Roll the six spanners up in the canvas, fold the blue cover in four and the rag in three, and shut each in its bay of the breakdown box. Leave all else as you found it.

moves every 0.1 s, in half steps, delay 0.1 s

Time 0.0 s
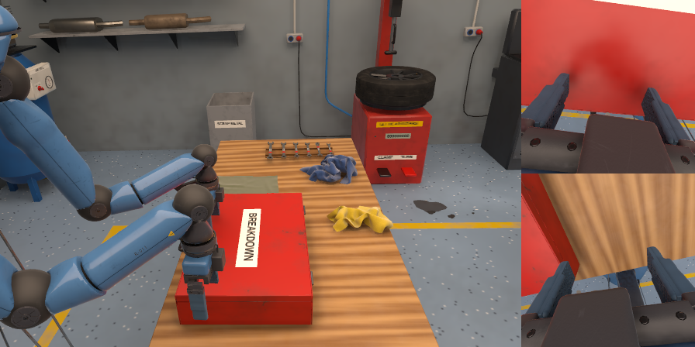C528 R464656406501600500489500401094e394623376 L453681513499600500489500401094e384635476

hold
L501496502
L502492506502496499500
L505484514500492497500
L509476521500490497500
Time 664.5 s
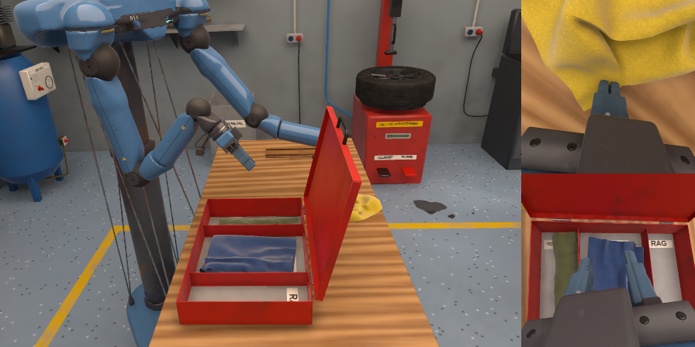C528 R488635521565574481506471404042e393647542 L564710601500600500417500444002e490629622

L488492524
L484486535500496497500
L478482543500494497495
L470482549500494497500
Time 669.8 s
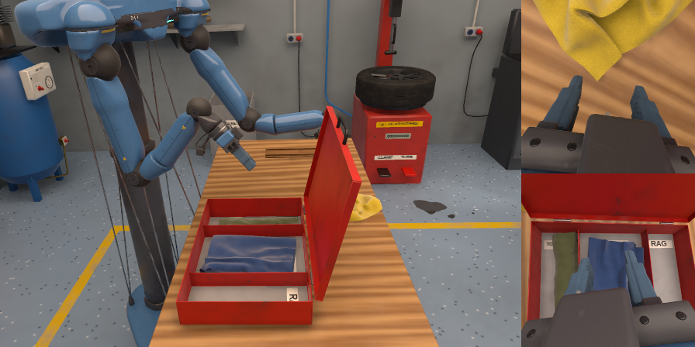C528 R488635522565574481506471404042e393647542 L564690606503600495403502477063e485634626

L518528501504534499500
L516530501503532498495
L513530500503532498500
L508530501504532499500
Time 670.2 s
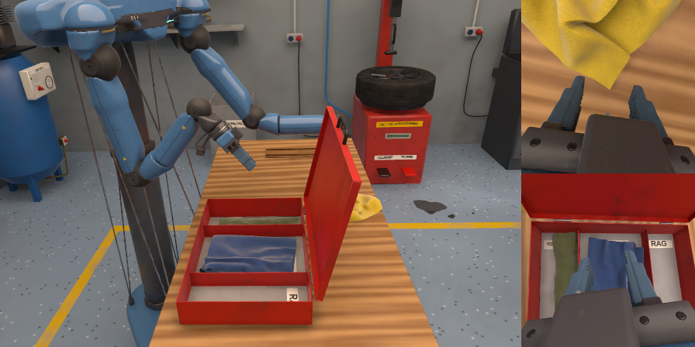C528 R488635521565574481506471404042e393647542 L568696607503600497400503500058e488632625

L506528501504532499500
L502526503503530498496
L501522502502524499500
L500518503502518499500
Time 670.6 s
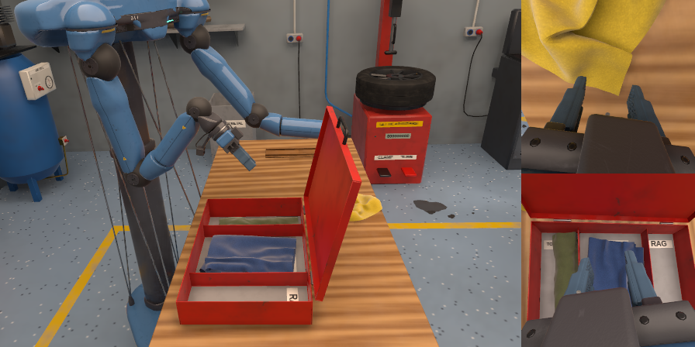C528 R488635521565574481506471404042e393647542 L569703607502600499403503526054e491629625

L498512501502514499500
L497508500502508499500
L500504500500504500500
hold
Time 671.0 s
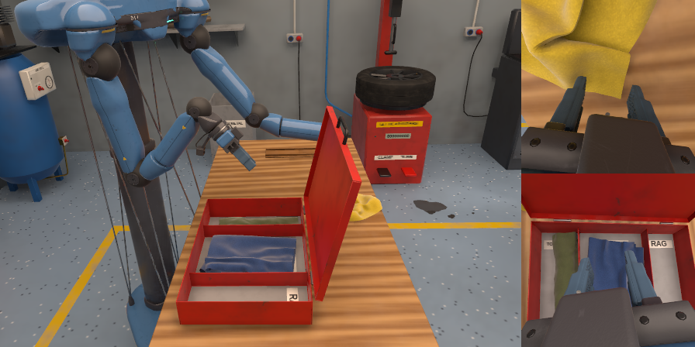C528 R488635522565574481506471404042e393647542 L569706607503600500405503533054e491629624

hold
hold
L499506498
L498514497502498499500
L496516498
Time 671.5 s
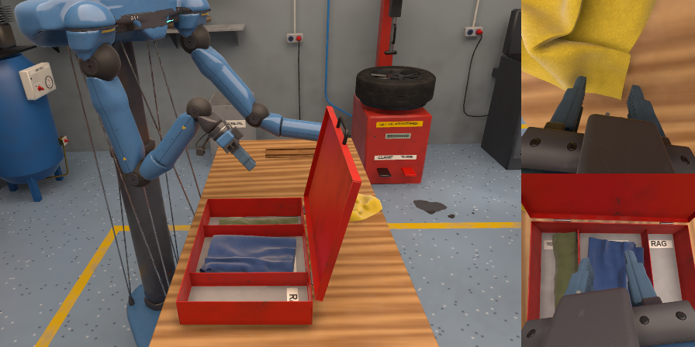C528 R488635522565574481506471404042e393647542 L569706607503600500406503533054e491629624

L496518498
L496516498500498500500
L499510498
L500506500
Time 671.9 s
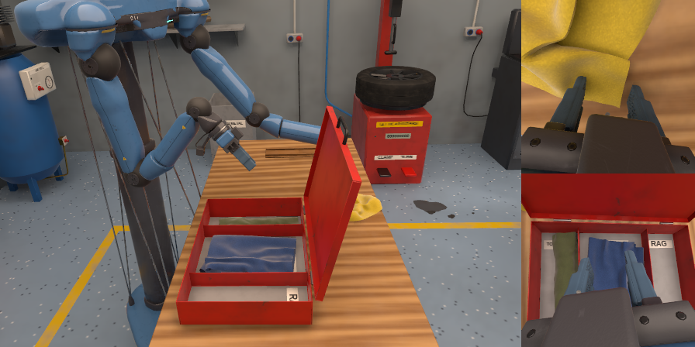C528 R488635521565574481506471404042e393647542 L568710607503600501405503532054e491629624

L498504501
L498504501
hold
hold
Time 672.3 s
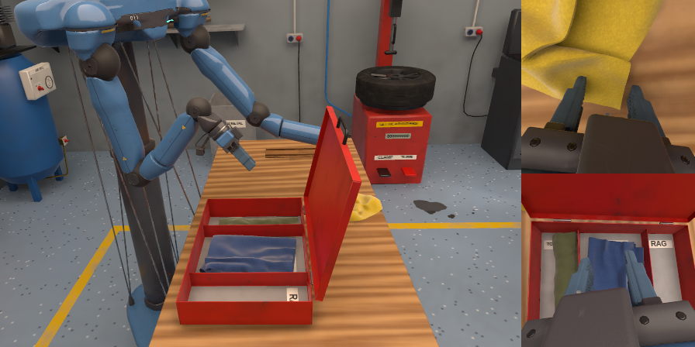C528 R488635521565574481506471404042e393647542 L568711607503600501405503531054e492628624

L498504501499500498493
hold
L498504501500500500500
hold
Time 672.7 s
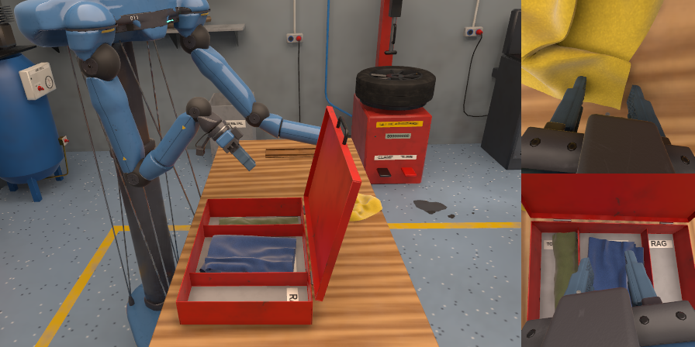C528 R488635521565574481506471404042e393647542 L568711607504600500405503531054e491629624

hold
hold
L502504499500500500494
L504504499
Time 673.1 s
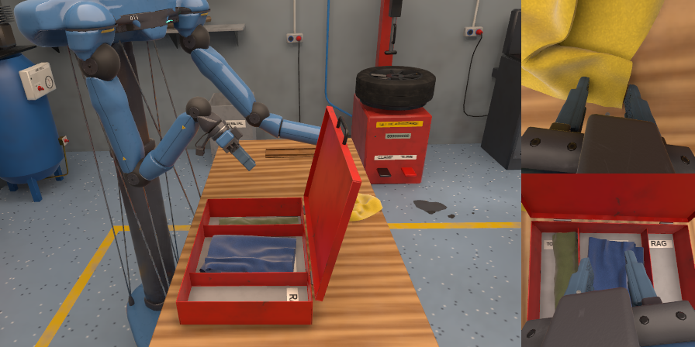C528 R488635522565574481506471404042e393647542 L568711607503600500405503531042e492629624

L506502498500500500493
L508504497
L508504497499500498493
L506504498
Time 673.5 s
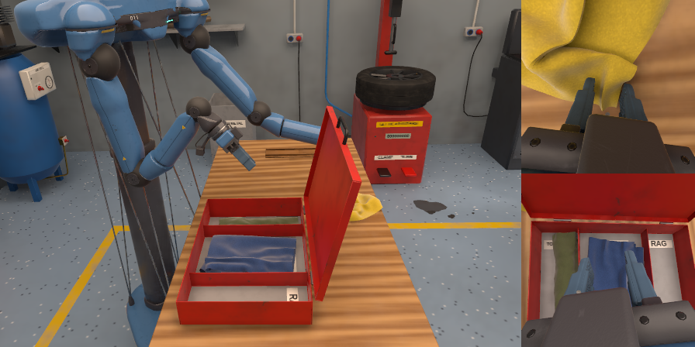C528 R488635521565574481506471404042e393647542 L569711606504600500405504531027e493627623

L506506498500500500493
L508506497
L506506498500500500494
L509504498499500498500
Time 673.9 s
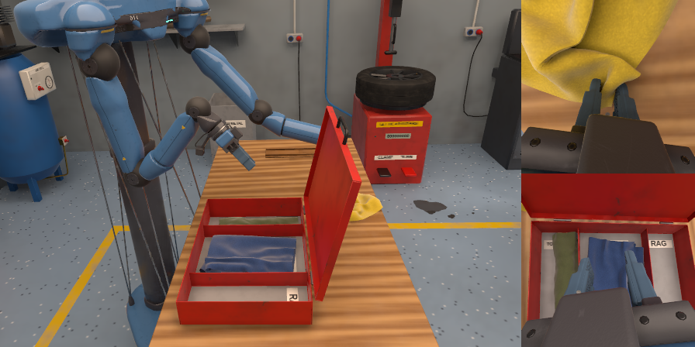C528 R488635522565574481506471404042e393647542 L571711606504600500405504531015e495626623

L508504497499500498494
L506504498
L504504499500500500495
L504504499
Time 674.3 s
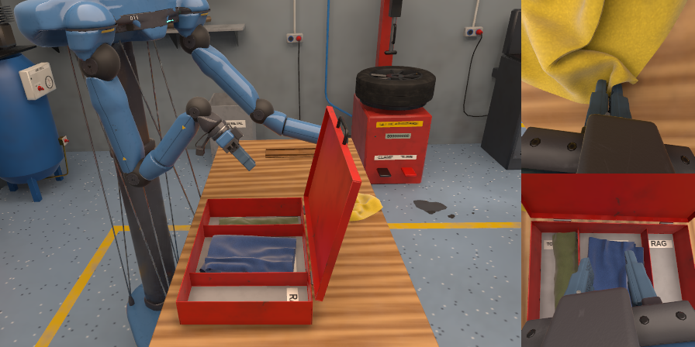C528 R488635522565574481506471404042e393647542 L572711605506600500405505531003e496625623

L506504498499500498500
L507504499
L507504499
hold
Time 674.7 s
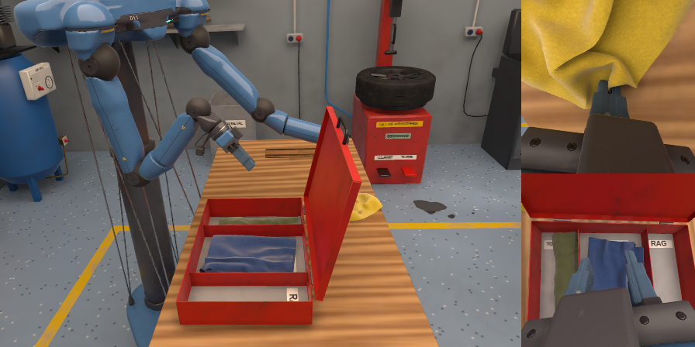C528 R488635521565574481506471404042e393647542 L574711605507600499405506531003e497624623

hold
hold
L498496504500498500500
L496488511
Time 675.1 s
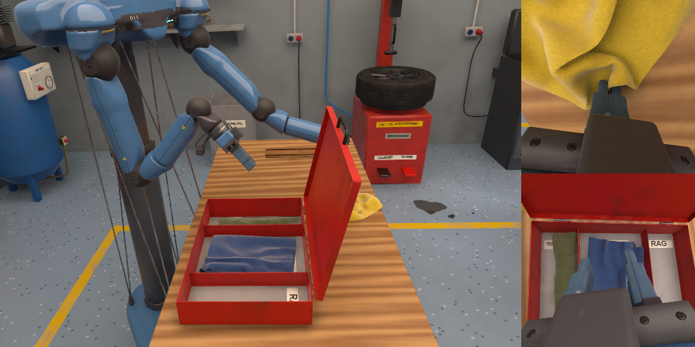C528 R488635521565574481506471404042e393647542 L574710605507600499405506531003e497624623

L489484519500498500500
L481480528500496500500
L475480537499496498500
L471480541499494498500
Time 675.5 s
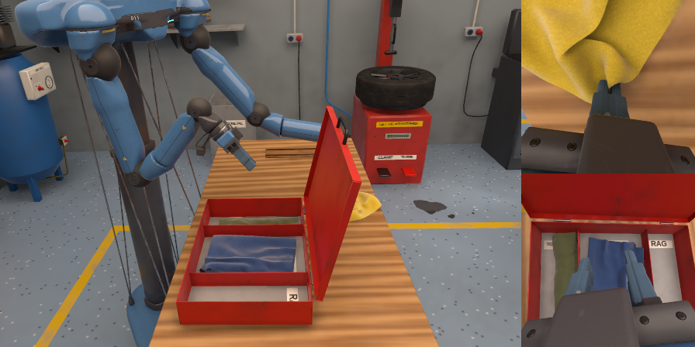C528 R488635521565574481506471404042e393647542 L570706611507600499404507528003e489631626

L466482544500494500500
L466486544501496502500
L478494527
L492498509500498500500
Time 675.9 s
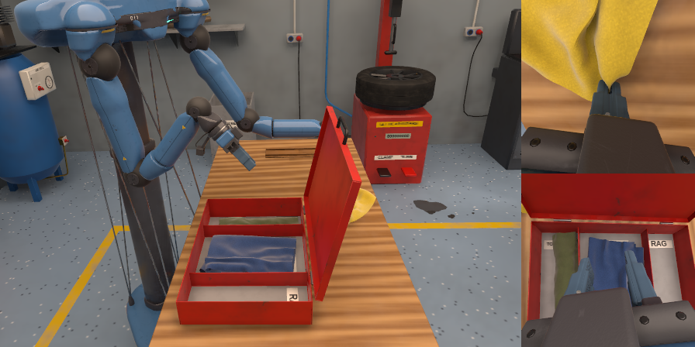C528 R488635522565574481506471404042e393647542 L564703619507600499403507525003e481637631

hold
hold
hold
L483496521502498499500
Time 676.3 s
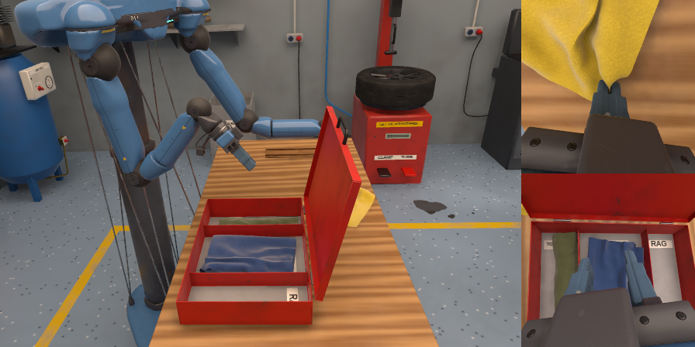C528 R488635521565574481506471404042e393647542 L563703619508600499403508524003e480637631

L466492541502496499500
L458492550500494500500
L457494549500494500500
L460496546500494500500
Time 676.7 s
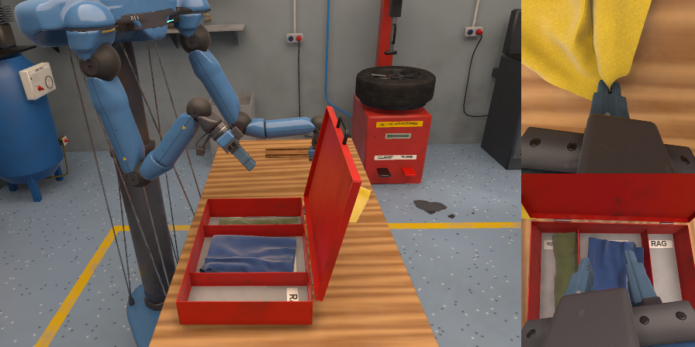C528 R488635522565574481506471404042e393647542 L556702628508600500403508521003e473641633

L460498544500494500500
L459498542500494500500
L456498542500494500500
L455500543500494500500
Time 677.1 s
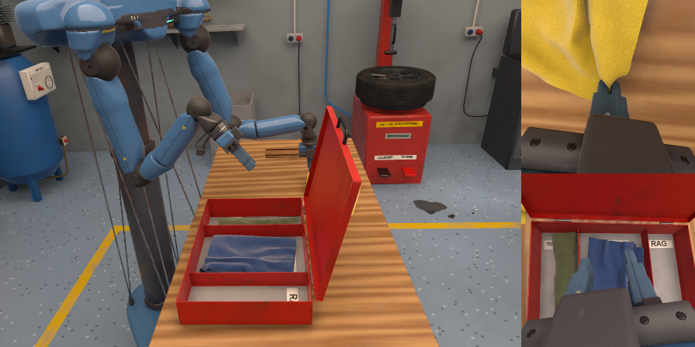C528 R488635521565574481506471404042e393647542 L547701638509600500402509517003e463644637

L455500543502492499500
L455500543502492499500
L455498540500494500500
L455498540500494500500
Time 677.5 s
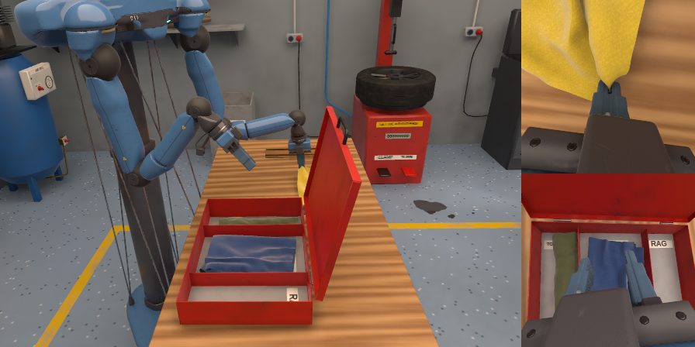C528 R488635522565574481506471404042e393647542 L537701647510600500401509511003e453647638

L456500542500494500500
L460502536500494500500
L466500531
L473500524502496499500
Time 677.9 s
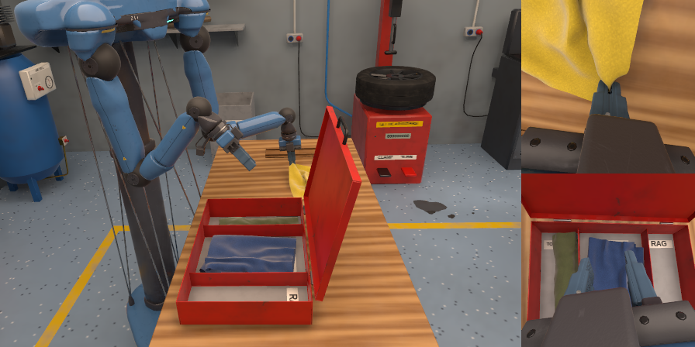C528 R488635522565574481506471404042e393647542 L527701655510600500401510507003e445648638

L479500516
L489500509
hold
hold
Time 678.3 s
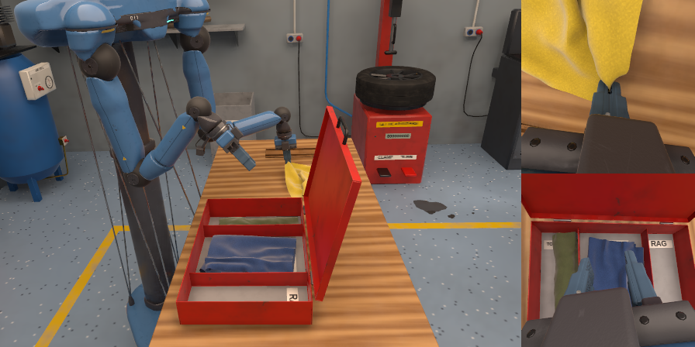C528 R488635521565574481506471404042e393647542 L524701659510599501401510506003e441648638

hold
L502500499
L502500496 B500501502
L503500490 B499501504
L505500486500502500500 B499502505
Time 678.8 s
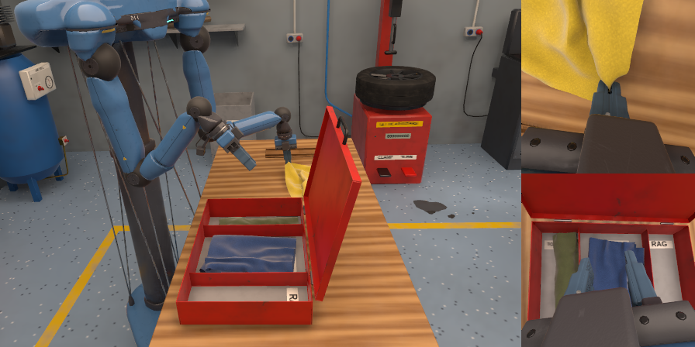C528 R488635522565574482506471404042e393647543 L524701659510599501401510506003e441648638

L506500482 B498502506
L507498477498504501500 B498503508
L508498474498504501500 B498503510
L509500470500504500500 B497504512
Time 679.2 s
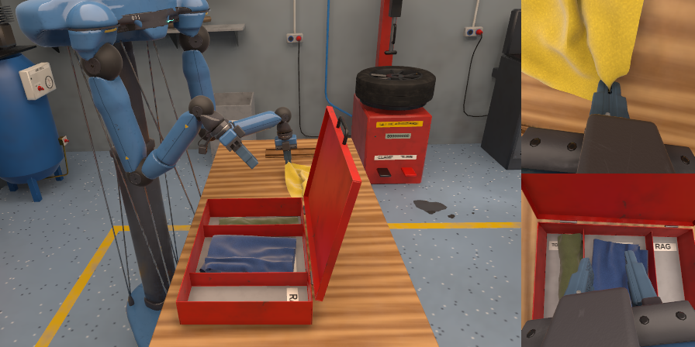C528 R490635526566574483508471405042e395647544 L524701658510600501401510506003e441648641

L510500464500506500500 B496505513
L512498460499506498500 B497505514
L512498457499506498500 B497505516
L514500453500508500500 B496506517
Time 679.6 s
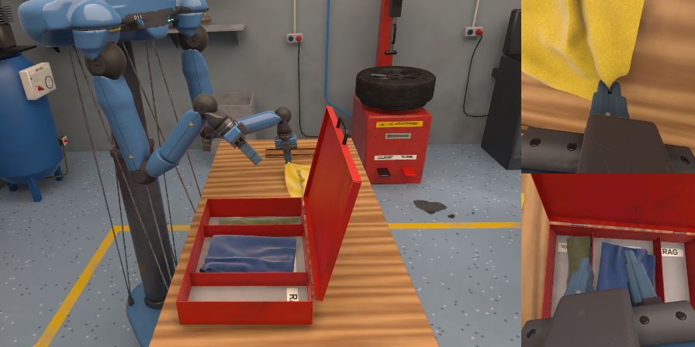C528 R493635532566574486512471405042e397647546 L524701658510599501401510506003e440648644

L515500451500508500500 B495506518
L513500449498508501500 B495506519
L514500446497508500500 B495507520
L516498442499508498500 B495507521
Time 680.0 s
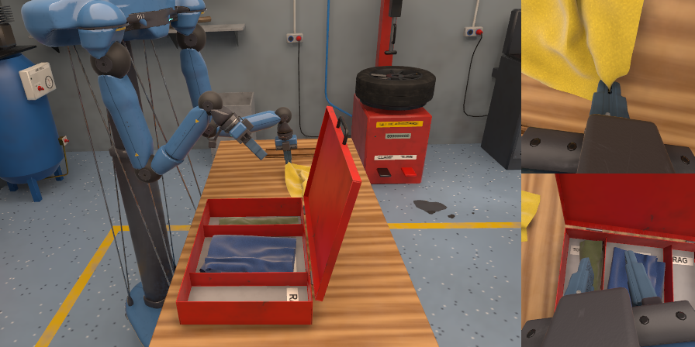C528 R496635542567574490518471406042e399647550 L524701658510600501401509507003e439648649

L517498441500508500500 B495507522
L518500438500508500500 B495507522
L516500436498510501500 B495508523
L518500438498510501500 B494508523
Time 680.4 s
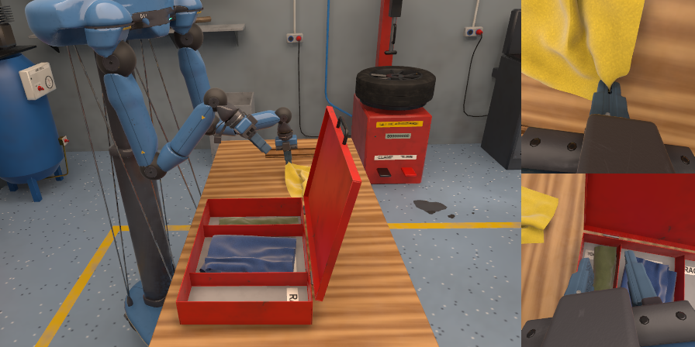C528 R500635553567574494524471407042e402647555 L524701658510599502401510506003e439648655

L516500436499510498500 B494508524
L518498435499510498500 B494508524
L518498435500508500500 B494508524
L516500436500508500500 B494508523
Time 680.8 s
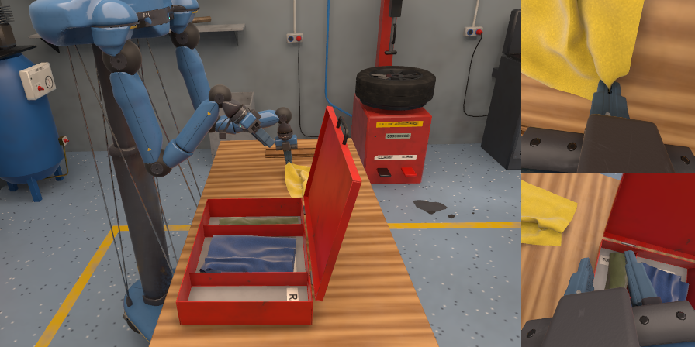C528 R503635566568574499531471409042e406647560 L524701658510599501401510507003e439647661

L516500436499510498500 B495507523
L518498438497510500500 B495507523
L518498438498508501500 B495508523
L517498441500508500500 B495508522
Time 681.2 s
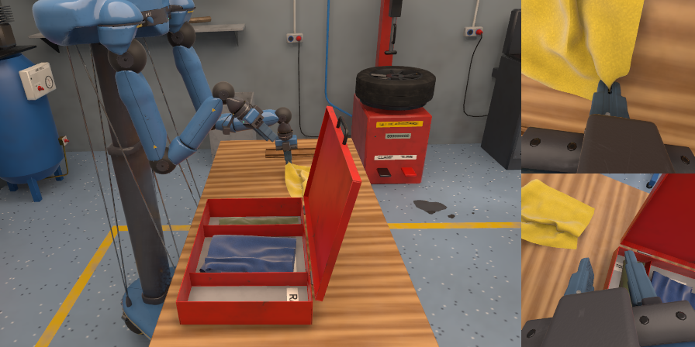C528 R505635580567574505538471412042e409647567 L524701657510600501401510506003e440645667

L517500444500508500500 B495507521
L514500446500508500500 B495507520
L514498446499508498500 B495506519
L512498450499508498500 B495506518
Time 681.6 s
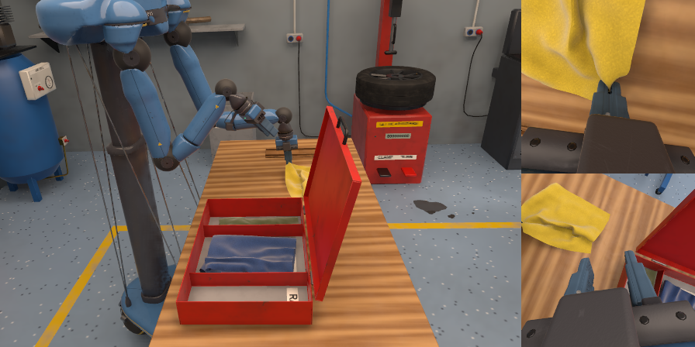C528 R506635591567574509544471415042e411647572 L524701657510599501401510507003e440644670

L512498453500508500500 B496506517
L512500457500506500500 B496505516
L513500462498506501500 B496504515
L510498464498506501500 B497505513
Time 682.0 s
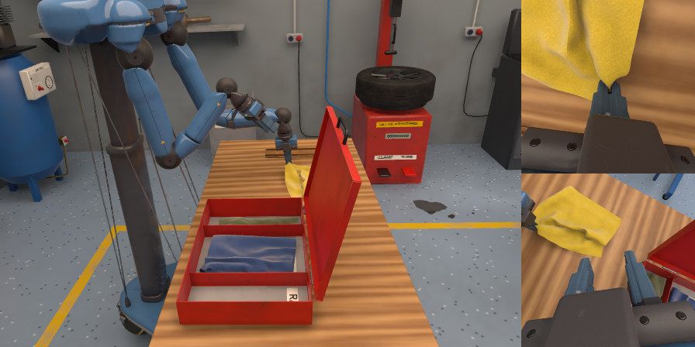C528 R506635599567574512547471417042e411647575 L524701657510599501401510507003e440643672

L508498468500504500500 B498505511
L506500472 B498503510
L506500478500502500500 B498502509
L505500481499504498500 B498502507
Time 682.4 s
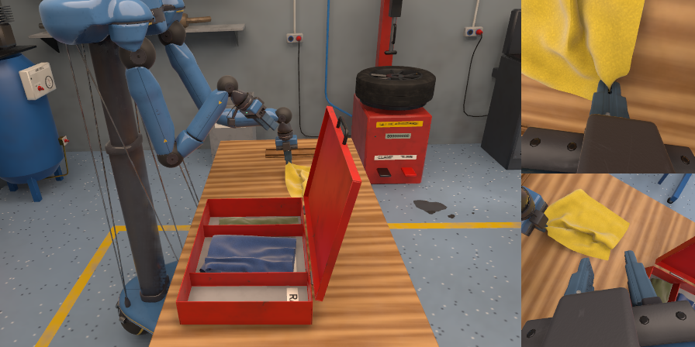C528 R506635605566574514550471419042e412647578 L524701657510600501401509506003e441641674

L505498484 B498502505
L503498490500502500500 B499501504
hold
hold
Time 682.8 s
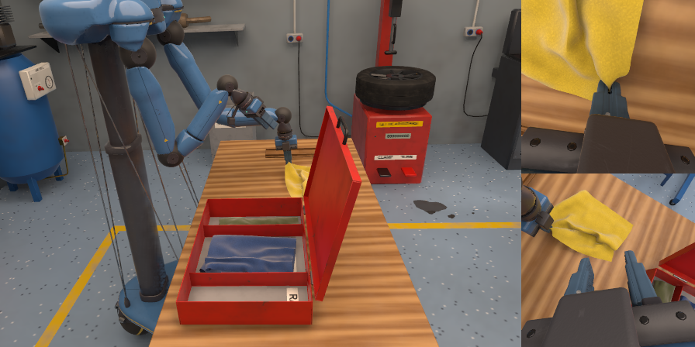C528 R505635607566574515551471419042e412647579 L524701657510599501401510507003e440640674

hold
L499500498
hold
hold
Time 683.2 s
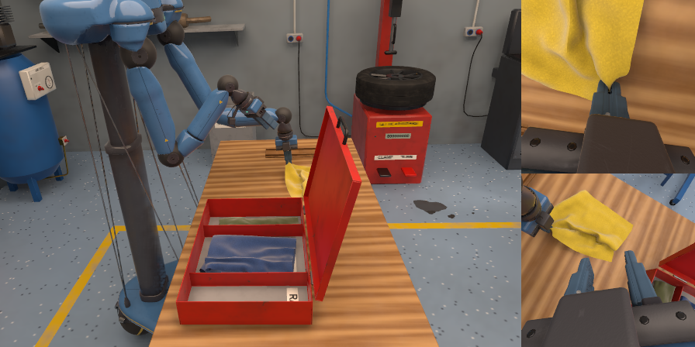C528 R506635607566574516551471419042e413647579 L524701657510600501401510507003e441640674

hold
hold
R503510498497494502504
R508522497493490508500
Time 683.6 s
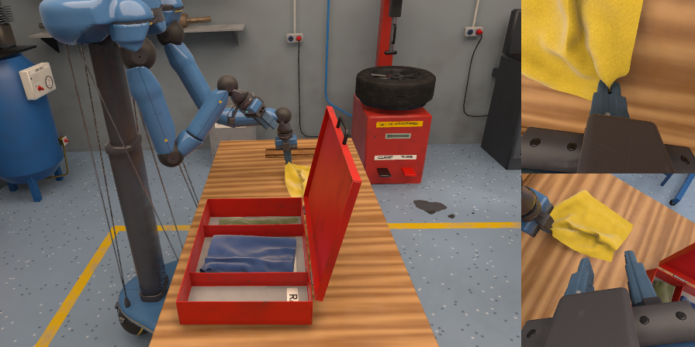C528 R506636607566574516552471420042e413647579 L524701657510600501401510507003e440640674

R510528497490486510500
R512532496489482511500
R514540495488480514500
R514544495487476515500
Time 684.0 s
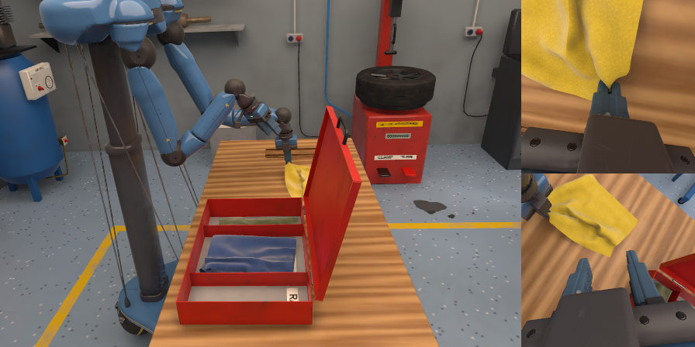C528 R509644606556581517566470431046e416647579 L524701657510599501401510507003e440640674

R514544492484476515500
R513544490484478515500
R510546490485476517500
R505548491485476517504
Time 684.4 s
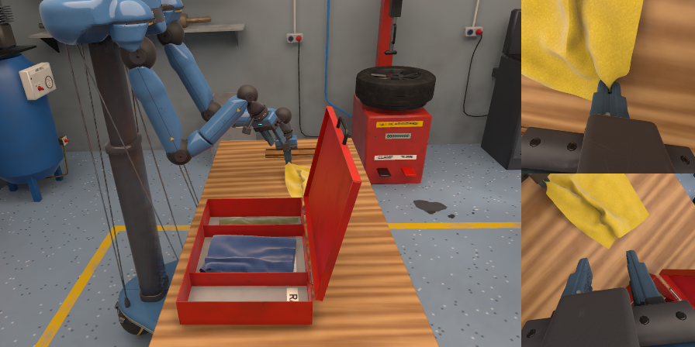C528 R511653604544588516579471446046e420646580 L524701657510600501401510507003e440640674

R508546494485478514500
R511544491485478514505
R511544491485476517500
R508544491485476517500
